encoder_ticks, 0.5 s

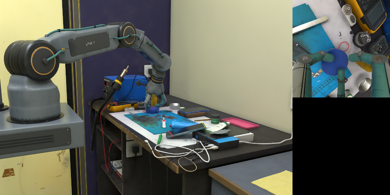R joints -28 73 47 10 62 -35, 652 416 37, -2 39 -92, 85 49 19, 40, tips 0 -28 132, 24 14 133, -24 14 132. Torso joints 505. Camera 5 -913 360, 41 89 -19, 91 -42 0
1730,2876,2583,2160,2753,1644,40,0,-28,132,24,14,133,-24,14,132,505

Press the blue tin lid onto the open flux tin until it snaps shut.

1729,2892,2575,2164,2743,1644,41,0,-29,134,24,14,132,-25,14,134,504
